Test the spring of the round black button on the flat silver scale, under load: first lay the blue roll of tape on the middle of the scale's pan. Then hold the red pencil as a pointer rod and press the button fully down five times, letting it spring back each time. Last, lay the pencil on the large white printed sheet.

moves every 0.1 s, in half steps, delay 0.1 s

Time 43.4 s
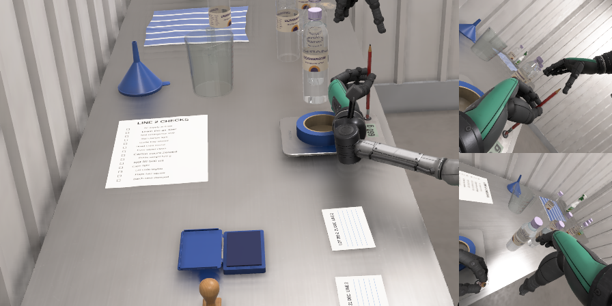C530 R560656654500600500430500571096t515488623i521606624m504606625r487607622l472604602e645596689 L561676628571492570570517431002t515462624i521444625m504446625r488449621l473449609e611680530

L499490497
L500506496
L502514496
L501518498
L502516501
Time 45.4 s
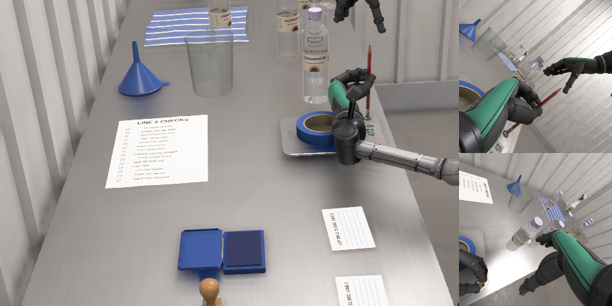C530 R560656654500600500430500571096t515488623i521606624m504606625r487607622l472604602e645596689 L561677628571492570570517431002t516462624i521444625m504446625r488448622l473449609e612680530

hold
hold
L500490500
L500478500
L498480499
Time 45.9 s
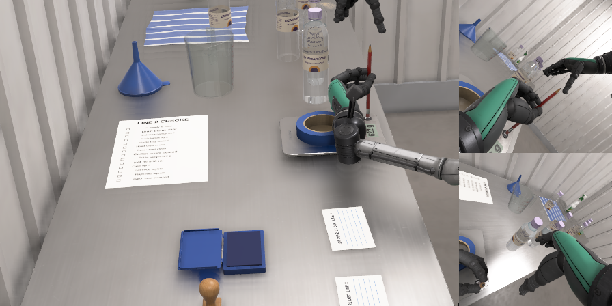C530 R560656654500600500430500571096t515488623i521606624m504606625r487607622l472604602e645596689 L561676628571492570570517431003t515462624i521444625m504446625r488449622l473449609e612680530

L499492497
L500504496
L499512497r500502499
L498518499
L500518500
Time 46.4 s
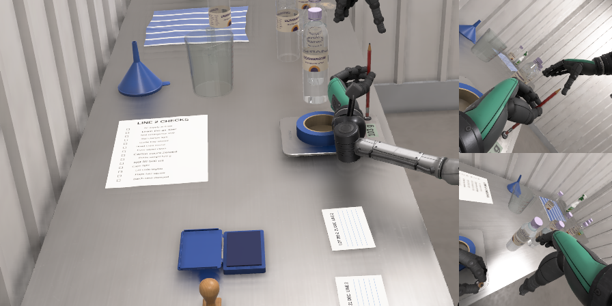C530 R560656654500600500430500571096t515488623i521606624m504606625r487607622l472604602e645596689 L561676628571492570570517431003t515462624i520444625m504446625r488449622l473449609e611679529

L500512500
hold
hold
hold
L500492500
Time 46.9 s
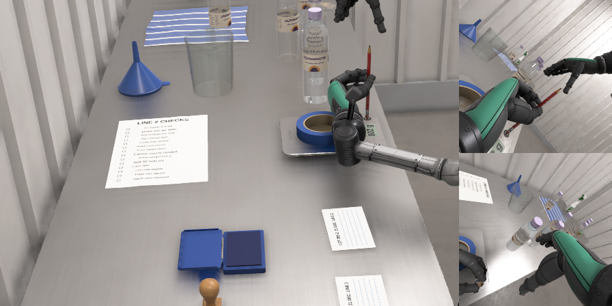C530 R560656654500600500430500571096t515488623i521606624m504606625r487607622l472604602e645596689 L561677628571492570570518431002t516462624i521444625m504446625r487449621l473449609e611680530

L496474498
L488452493497500503500e483490478
L477438484493498506500e471486466
L455446463484498513500e453478456
L431464447474496520500
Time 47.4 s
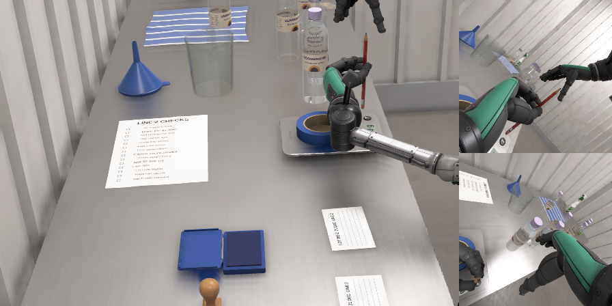C530 R560656654500600500430500571096t515488623i521606624m504606625r487607622l472604602e645596689 L557668626571496571570517431003t515462624i520444625m504446625r487449621l473449609e608678526

L415480438470494524500
L411490438468494523500
L411498443468494523500
L413504448468494523500
L412508456470494524500
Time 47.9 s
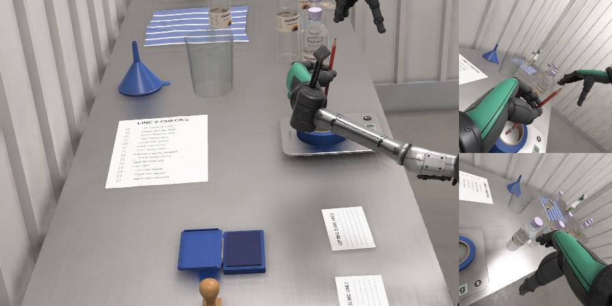C530 R560656654500600500430500571096t515488623i521606624m504606625r487607622l472604602e645596689 L536666611565529570570512430003t515462624i520444625m504446625r487449621l473449609e593670516

L413508465470494524500
L412512471468494525500e436452488
L415518475468494525500e439450489
L414520479468494525500
L412520487468494525500
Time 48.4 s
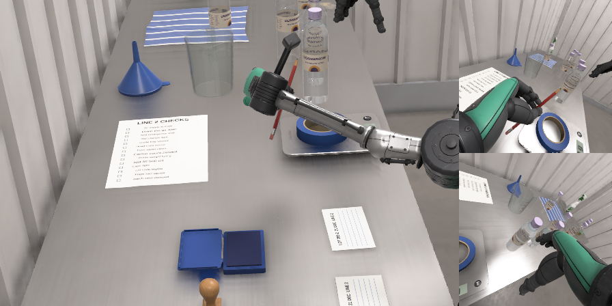C530 R560656654500600500430500571096t515488623i521606624m504606625r487607622l472604602e645596689 L513670602552560561572508431002t515462624i520444625m504446625r487449621l473449609e577659512

L406518497468494525500
L403522504468494525500
L401526508468494525500
L404530511469492526500
L403536518469492528500
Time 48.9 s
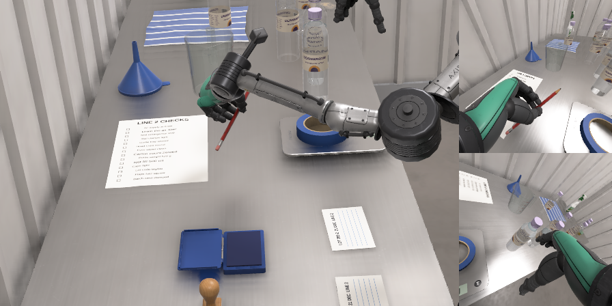C530 R560656654500600500430500571096t515488623i521606624m504606625r487607622l472604602e645596689 L489677601535584542573504432002t515462624i520444625m504446625r487449621l473449609e561648518

L402542526467492527500
L403546535468494525500
L407548539470494524500
L423550539475496522500
L439548535481496518500
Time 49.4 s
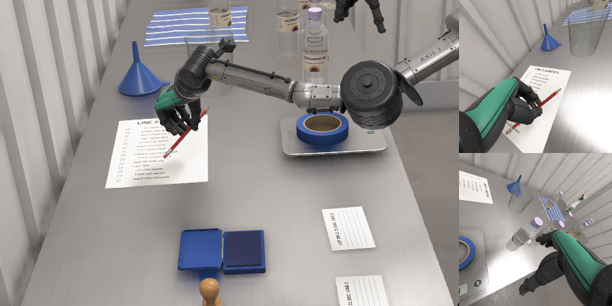C530 R560656654500600500430500571096t515488623i521606624m504606625r487607622l472604602e645596689 L464689606515597519576501435002t515462624i520444625m504446625r487449621l473449609e549644539

L460540527486498512500t500487496r500502499
L479530519492498508500
L492518509496500505500
L499508506498500504500
hold
